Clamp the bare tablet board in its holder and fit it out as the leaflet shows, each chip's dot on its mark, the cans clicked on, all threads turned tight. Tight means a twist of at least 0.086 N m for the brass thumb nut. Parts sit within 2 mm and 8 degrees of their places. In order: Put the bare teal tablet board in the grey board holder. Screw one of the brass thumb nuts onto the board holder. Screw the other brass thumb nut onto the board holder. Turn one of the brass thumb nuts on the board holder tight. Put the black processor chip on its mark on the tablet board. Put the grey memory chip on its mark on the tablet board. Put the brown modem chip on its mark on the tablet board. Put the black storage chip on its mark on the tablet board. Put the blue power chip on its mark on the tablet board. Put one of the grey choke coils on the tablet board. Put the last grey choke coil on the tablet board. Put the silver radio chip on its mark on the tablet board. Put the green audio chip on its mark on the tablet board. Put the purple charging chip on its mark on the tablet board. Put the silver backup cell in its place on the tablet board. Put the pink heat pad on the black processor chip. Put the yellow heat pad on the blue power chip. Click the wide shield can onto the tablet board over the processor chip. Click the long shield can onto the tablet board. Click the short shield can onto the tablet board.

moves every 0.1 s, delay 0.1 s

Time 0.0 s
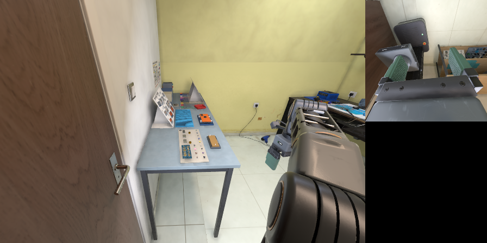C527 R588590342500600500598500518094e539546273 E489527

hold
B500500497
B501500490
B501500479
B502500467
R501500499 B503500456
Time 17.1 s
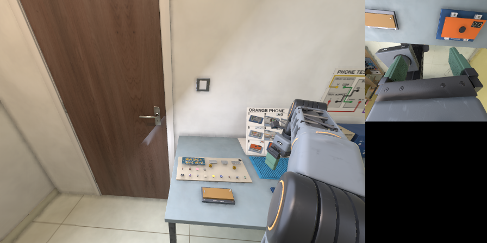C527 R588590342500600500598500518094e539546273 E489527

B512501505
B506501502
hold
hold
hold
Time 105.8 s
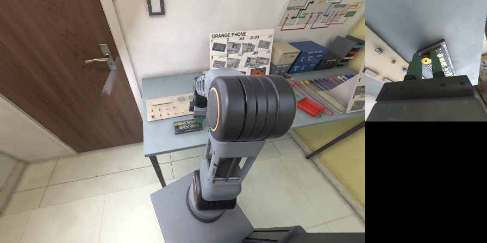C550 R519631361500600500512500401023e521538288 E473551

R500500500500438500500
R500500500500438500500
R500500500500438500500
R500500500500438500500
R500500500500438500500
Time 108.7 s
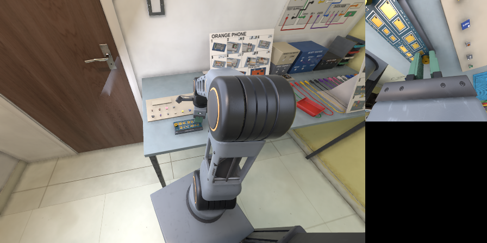C550 R519631361500600500534500594018e521538288 E473551

R500500500500562500500
R500500500500562500500
R500500500500563501500
R500500499500563501500
R500500499500562500500
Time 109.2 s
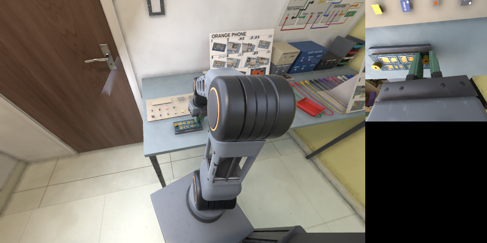C550 R519631361500600500599500511018e521538288 E473551

R500500500500562500500
R500500501500562500500
R500500500500563500500
R500500500500563500500
R500500500500562500500
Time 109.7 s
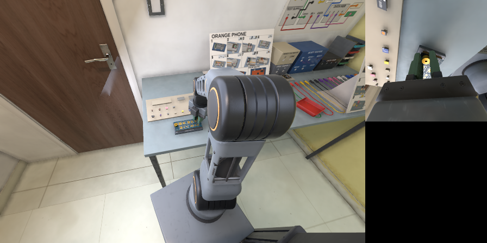C550 R519631361500600500553500415018e521538288 E473551

R501500500500562500500
R500500500500563500500
R500500500500562500500
R500500500500562500500
R500500500500563500500
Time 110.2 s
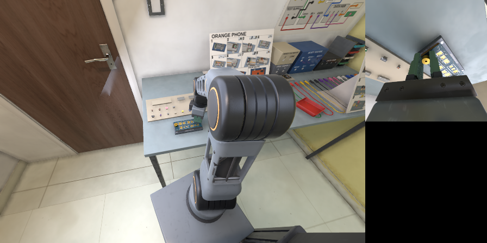C550 R519631361500600500448500415017e521538288 E473551

R500500500500558500500
R500500500500538500500
R500500500500515500500
hold
hold
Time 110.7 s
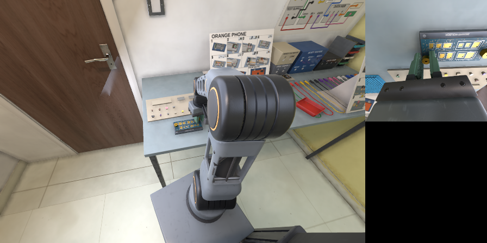C550 R519631361500600500406500466017e521538288 E473551

R500500500500500500515
R500500500500500500508
hold
hold
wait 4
R500495500500476500500
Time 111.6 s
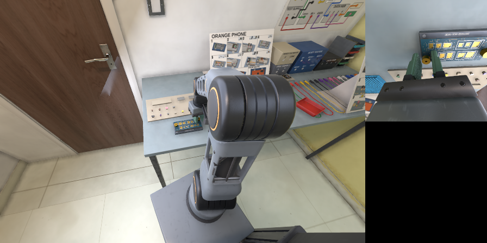C550 R519631361500600500406500466025e521538288 E473551

R500490500500452500500
R498488499501441500500
R496490499501441500500
R490493497500441500500
R484495495499441500500
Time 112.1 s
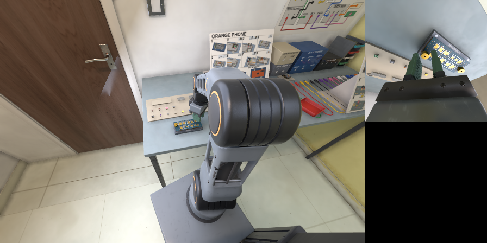C550 R518627361500600500464500407025e521538285 E473551

R474498491500441500500
R467500488500441500500
R462500487500441500500
R462500487500441500500
R466500488500441500500
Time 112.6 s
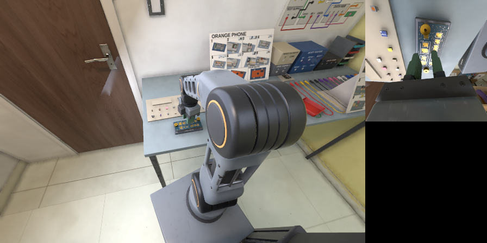C550 R502626355501600500565500424025e521537282 E473551

R472500490499441500500
R481501494499442500500
R489502497499442501500
R496503498500441501500
R499505499500440500500
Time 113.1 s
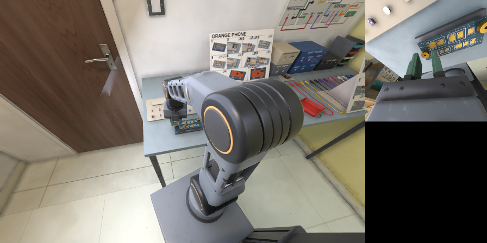C550 R491627352500600500595500531025e520537282 E473551

R500507500500441500500
R500510501500441500500
R500509500500441500500
R500507500500445500500
R500504500500465500500
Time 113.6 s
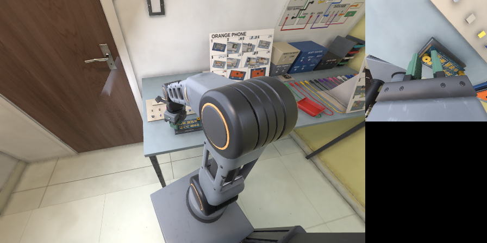C550 R491630352500600500530500596025e519538284 E473551

R500502500500487500500
hold
R500500500500500500500
hold
R500500500500500500486
hold
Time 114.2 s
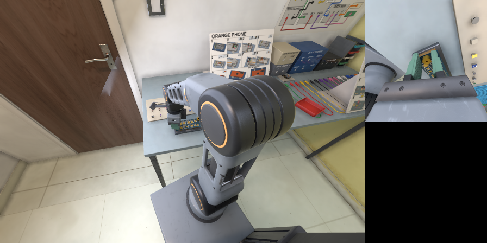C550 R491631352500600500509500600025e519538284 E473551

hold
hold
hold
hold
R500500499500504500493
R500500499500525500500
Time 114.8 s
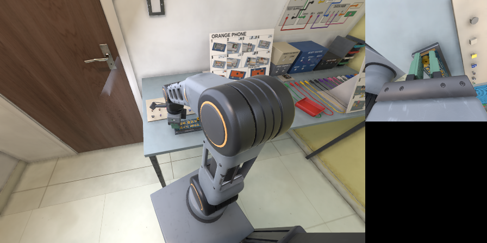C550 R491631352500600500509500600017e519538284 E473551

R500500499500548500500
R500500499500560500500
R500500499500562500500
R500499499500562500500
R500499499500563500500
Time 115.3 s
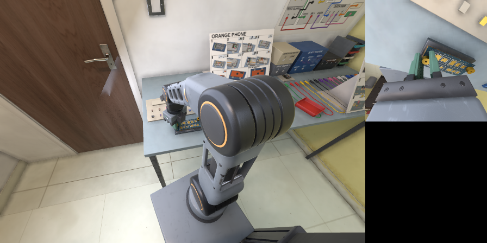C550 R491631352500600500583500556017e519538284 E473551

R500499499500563500500
R500499499500562500500
R500499499500562501500
R500499499500563501500
R500499499500563500500
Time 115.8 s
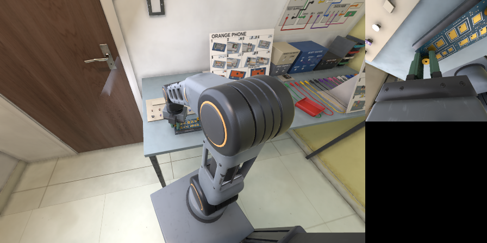C550 R491631352500600500587500450017e519538284 E473551

R500499499500562500500
R500500499500562500500
R501500499500563500500
R501500499500563500500
R501500499500562500500
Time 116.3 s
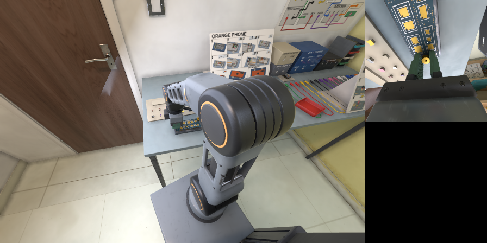C550 R491631352500600500494500400017e519538284 E473551

R500500499500563500500
R500500499499558500500
R500500499500538500500
R500500499500516500500
hold
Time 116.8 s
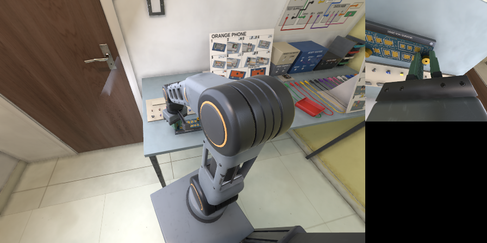C550 R491631352500600500418501442017e519538284 E473551

hold
R500500500500500500515
R500500500500500500506
hold
hold
R500500500500495500500
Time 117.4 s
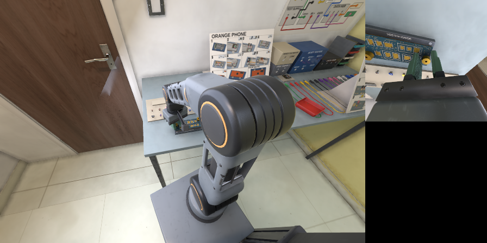C550 R491631352500600500418500443023e519538284 E473551

R500500500500475500500
R500500500500453500500
R500500500500441500500
R500500500500439500500
R500500500500439500500
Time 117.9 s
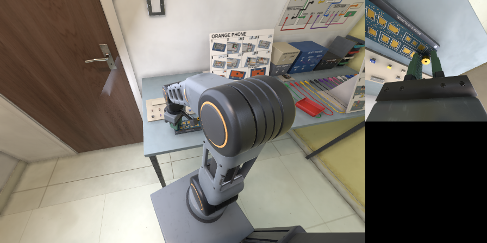C550 R491631352500600500471500404023e519538284 E473551

R500500500500438500500
R500500500500437500500
R500500500500438500500
R500499500500439500500
R500499500500439500500
